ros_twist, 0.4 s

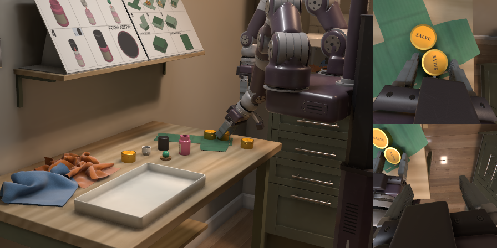R 448 -238 166, 0 1 -100, 28 -96 0, 94. L 460 -107 29, 60 1 -80, 2 -100 0, 61. Base. Camera -616 1535 560, 59 -77 -25, -79 -62 3

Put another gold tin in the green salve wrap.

right_twist: {linear: {x: 0.000, y: 0.000, z: 0.000}, angular: {x: 0.00, y: 0.00, z: 0.00}}
right_gripper: {position: 0.094}
left_twist: {linear: {x: 0.003, y: 0.023, z: 0.111}, angular: {x: -0.01, y: 0.06, z: 0.00}}
left_gripper: {position: 0.061}
cmd_vel: {linear: {x: 0.000, y: 0.000}, angular: {z: 0.000}}
